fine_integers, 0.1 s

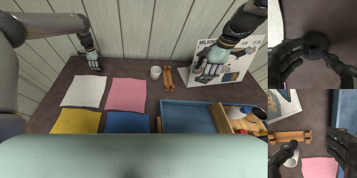R 443 -331 1012, 0 0 -100, -100 6 0, 56, tips 0 -38 145, 23 35 147, 0 36 147, -23 36 146. L 658 276 841, 0 0 -100, 100 -6 0, 33, tips 0 25 145, 23 -27 146, 0 -25 146, -23 -26 146. Base. Head 0 58. Camera 124 -1 1366, 53 0 -85, 0 -100 0
44280,-33085,101225,21552,-22807,-40,5561,0,-3772,14453,2303,3550,14652,0,3558,14655,-2303,3593,14624,65761,27639,84127,22842,21542,-5,3327,0,2549,14471,2303,-2666,14638,0,-2548,14622,-2303,-2573,14632,0,0,0,-8,10136

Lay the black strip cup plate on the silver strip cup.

44285,-33089,101222,21557,-22812,-39,5564,0,-3794,14449,2303,3545,14648,0,3546,14652,-2303,3587,14621,65790,27595,83447,22831,21540,15,2756,0,2549,14571,2303,-2566,14638,0,-2448,14622,-2303,-2473,14632,5,-9,0,-8,10136
